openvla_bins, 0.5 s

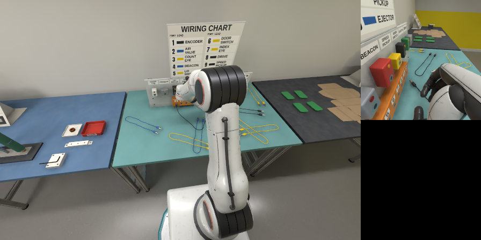R 162 -118 966, 3 17 99, 100 6 -4, 13, tips 25 42 155, 25 91 157, 9 62 105, -14 57 94, -31 55 85. Base. Head -8 49. Camera 1594, 0 -66 -75

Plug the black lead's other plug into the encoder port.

199 124 146 128 138 140 24 128 128 128 128 128 128 128 128 128 128 128 128 128 128 128 128 128 128 128 128
